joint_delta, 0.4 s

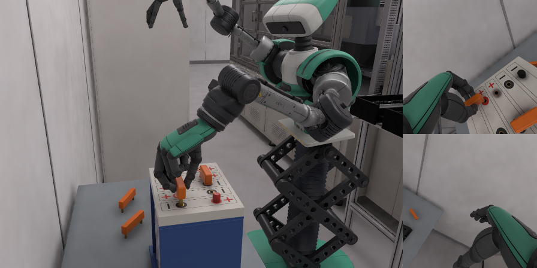R joints 132 13 -74 65 -100 102 -130, 542 -20 554, 0 0 -100, 100 0 0, 96, tips 15 -12 123, 21 106 124, 4 106 125, -13 107 122, -28 104 102. L joints 76 62 -25 51 65 -80 -23, 569 619 289, 1 1 -100, -100 -3 -1, 10, tips 15 -33 124, 23 -59 125, 5 -58 125, -10 -43 56, -22 -41 51. Torso joints 218. Base. Camera 622 1217 607, -15 -93 -34, -99 15 1

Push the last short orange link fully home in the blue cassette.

R501497500496500500499500 L507496499492496495497490t502481493i499509497m500509496r500501500l500500500 B500500500
